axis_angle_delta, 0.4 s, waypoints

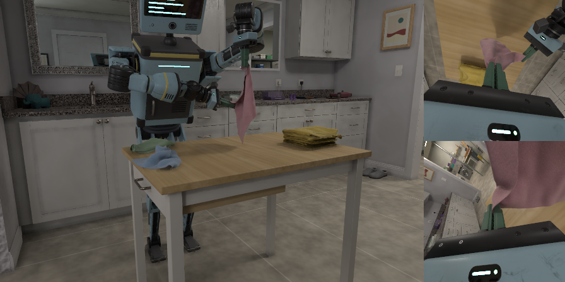R 439 181 938, 16 93 -33, 74 -34 -59, 2. L 578 162 1115, 0 0 -100, -100 0 0, 3. Base. Camera 1614 -535 1017, -87 45 -18, 46 89 -1

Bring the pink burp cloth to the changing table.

right position: -4.1 -0.2 2.3; rotation: -0.51 0.76 -0.39 28.2; gripper: 0.0
left position: 2.0 2.2 -5.5; rotation: 0.07 -0.35 0.93 0.2; gripper: 0.4
base: 0.0 0.0 0.0
